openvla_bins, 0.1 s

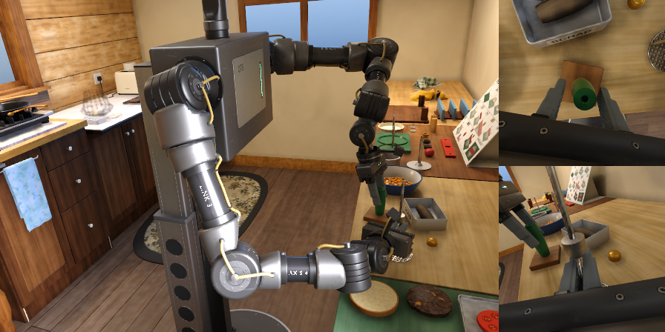R 396 157 983, 66 -21 73, 76 21 -62, 5. L 395 95 1141, 31 93 20, -59 35 -73, 46. Base. Camera 632, -7 -92 -39

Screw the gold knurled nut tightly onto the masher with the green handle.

128 128 128 128 128 128 0 128 130 128 128 128 128 108 128 128 128
